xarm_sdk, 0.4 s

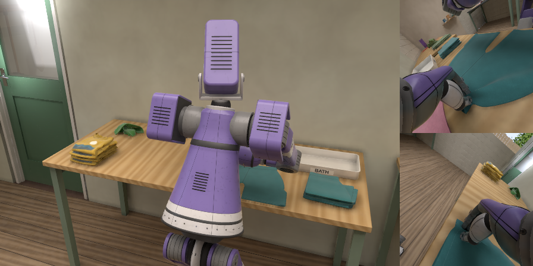R 279 157 16, 0 -4 -100, 5 100 -4, 10, tips 15 34 124, 21 58 125, 4 61 125, -13 57 121. L 532 73 16, -1 -3 -100, 27 96 -3, 2, tips 17 -41 122, 21 -57 125, 4 -58 125, -13 -54 122. Base. Camera -1021 -357 879, 85 34 -39, 37 -93 -1
right.set_servo_cartesian([279.5, 156.6, 16.2, -177.8, 0.0, 177.3])
right.set_gripper_position(90)
right.move_thumb(15.2, 34.4, 124.2)
right.move_index(20.9, 58.4, 124.7)
right.move_middle(4.0, 60.9, 125.3)
right.move_ring(-12.9, 56.8, 121.3)
left.set_servo_cartesian([531.8, 73.3, 15.9, -178.4, 0.0, 164.2])
left.set_gripper_position(17)
left.move_thumb(16.9, -40.8, 122.4)
left.move_index(21.0, -57.4, 125.1)
left.move_middle(4.5, -58.0, 125.1)
left.move_ring(-13.1, -54.2, 122.3)
base.move(0.0, 0.0, 0.0)

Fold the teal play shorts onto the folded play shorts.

right.set_servo_cartesian([279.5, 154.8, 15.5, -179.6, 0.1, 177.3])
right.set_gripper_position(0)
right.move_thumb(16.2, 51.4, 117.9)
right.move_index(20.9, 50.4, 121.6)
right.move_middle(4.0, 57.5, 123.4)
right.move_ring(-12.9, 54.9, 121.4)
left.set_servo_cartesian([531.6, 74.0, 12.5, -178.6, -0.1, 164.2])
left.set_gripper_position(0)
left.move_thumb(16.5, -51.2, 118.6)
left.move_index(20.4, -48.6, 122.0)
left.move_middle(4.7, -54.0, 123.5)
left.move_ring(-12.8, -54.1, 121.6)
base.move(0.1, 0.2, 0.0)
